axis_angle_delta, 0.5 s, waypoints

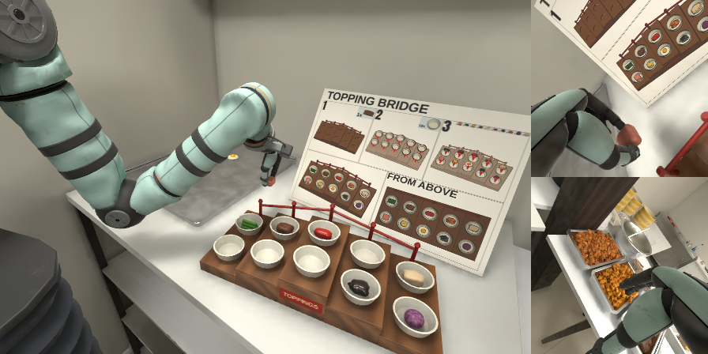R 390 -210 284, -1 0 -100, 100 0 -1, 81, tips 13 -10 103, 18 89 104, 3 89 105. L 307 491 104, -10 2 -100, -17 -99 -1, 13, tips 12 -20 104, 12 -56 105, 5 -37 60. Base. Camera 448 -19 394, -25 84 -48, 96 29 1

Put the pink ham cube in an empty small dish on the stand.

right position: 0.0 -0.1 0.0
left position: -1.7 -13.6 -0.8; rotation: -0.53 0.23 -0.82 0.6; gripper: 0.0; thumb: 0.0 -0.3 -0.1; index: 0.0 0.3 -0.1
